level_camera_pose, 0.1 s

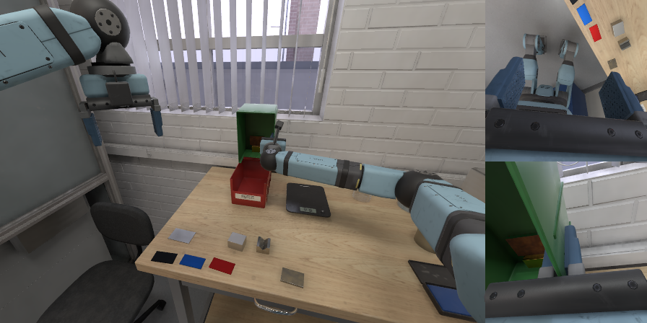R 133 262 778, 20 -13 97, 98 0 -21, 3. L -221 112 365, 0 100 0, 84 0 53, 94. Camera 1420, 0 43 90, 100 0 0
R533565445520487597598500479003 L445528341500600500584500553094

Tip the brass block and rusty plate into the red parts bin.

R533565442520477595598501479000
